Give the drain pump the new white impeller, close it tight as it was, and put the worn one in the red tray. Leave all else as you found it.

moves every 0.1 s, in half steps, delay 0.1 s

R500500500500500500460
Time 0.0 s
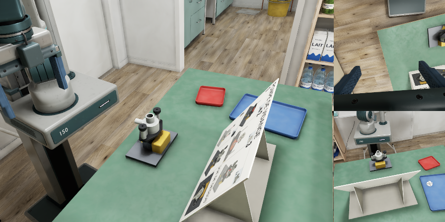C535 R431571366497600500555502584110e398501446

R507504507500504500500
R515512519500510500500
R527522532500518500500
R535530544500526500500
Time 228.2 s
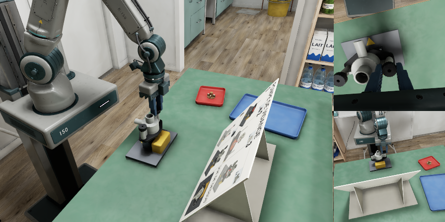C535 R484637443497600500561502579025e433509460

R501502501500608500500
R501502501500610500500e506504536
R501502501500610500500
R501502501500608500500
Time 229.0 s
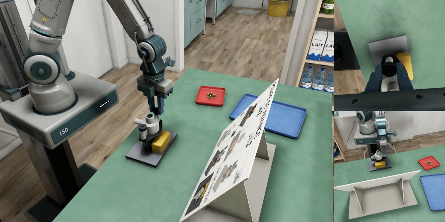C535 R485637444500600503580502440025e435511471

R501502501500560500500
R501502501500540500500
R501502501500522500500
hold
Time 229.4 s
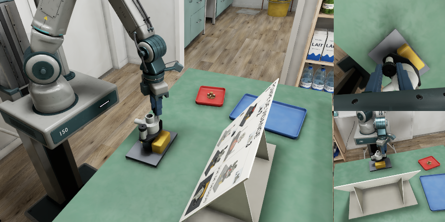C535 R485637444501600503545502411025e436512475

hold
R501502501500528500500
R501502501499556499500
R501502501499570499500
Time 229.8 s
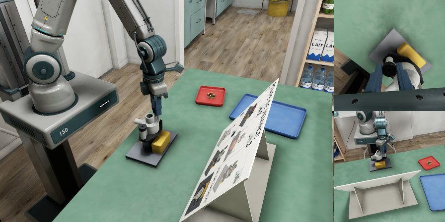C535 R485637444501600503535502406025e436513476

R501502501500568500500
R501502501500544500500
hold
hold
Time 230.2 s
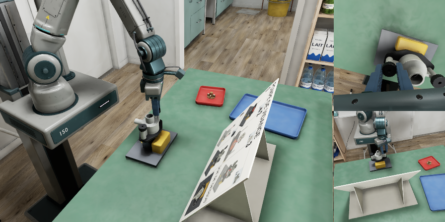C535 R485637444502600502492502400025e437514481

hold
R501500501500520500500
R501500501500542500500
R501500501499552501500
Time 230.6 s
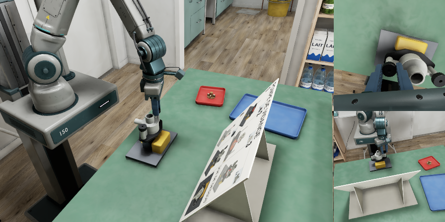C535 R485637444503600502486502401025e438514481

R500502500499550501500
R500502500500532500500
hold
hold
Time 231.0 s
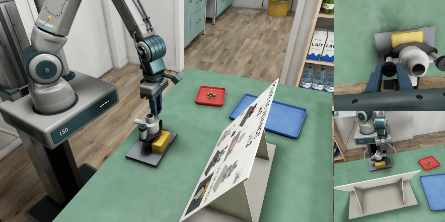C535 R486637444503600501455502411025e439516485

R501502501500514500500e508512523
R503502500500526500500e514522539
R501502501500534500500e514526544
R501502501500532500500e513524540
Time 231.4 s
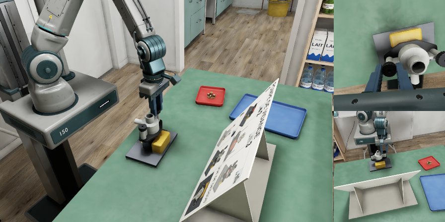C535 R486637444503600500446502416025e440518489

R501502501500520500500
hold
hold
R501502501500514500500e508516523
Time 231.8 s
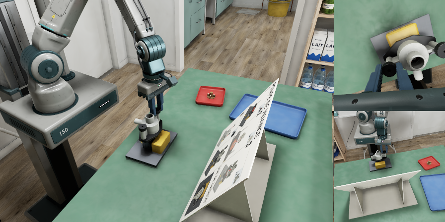C535 R486637443503600500434502425025e441521494

R501502501500526500500e514528539
R501502501500534500500e517538550
R500502500500532500500e522554562
R500500500500522500500e518546551
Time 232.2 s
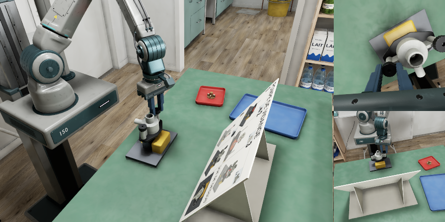C535 R486637443503600500424502435025e443525500

hold
hold
hold
R499502501500514503500e519552543
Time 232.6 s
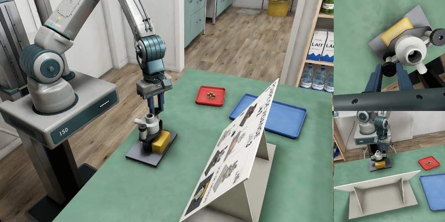C535 R486637443503600499418502443025e446531507

R499502501500526503500e537614586
R499502501499528501500e545646592
R497502500499524501500e544656576
R499500499500522500500e545678559
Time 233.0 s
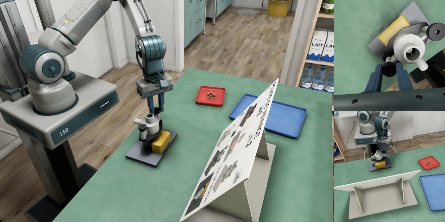C535 R486637443502600499411502454025e451548519

R500500500500518500500e536666541
Re518602519
R500500500e505534506
hold
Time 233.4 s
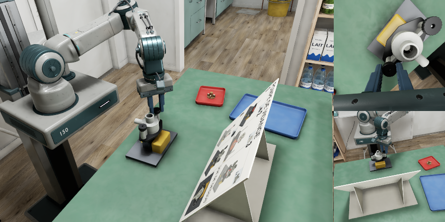C535 R486637443502600499407502464025e458576527

hold
R500500500500502500515
R500500500500502500510
hold
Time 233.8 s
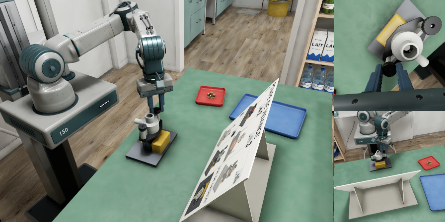C535 R486637443502600499407502464033e458578527

hold
R499500499499492499500
R499500499500476500500
R500500500500456500500
